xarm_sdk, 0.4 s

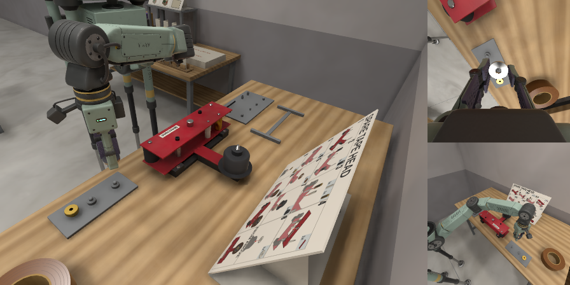R 722 -313 147, 0 0 -100, 97 -26 0, 35. Base. Camera 1178 -444 522, -56 56 -61, 68 73 5
arm.set_servo_cartesian([721.9, -313.4, 147.2, 179.9, 0.2, 74.8])
arm.set_gripper_position(251)
base.move(0.0, 0.0, 0.0)

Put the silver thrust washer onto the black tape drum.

arm.set_servo_cartesian([757.6, -233.3, 149.4, 180.1, 0.0, 74.7])
arm.set_gripper_position(170)
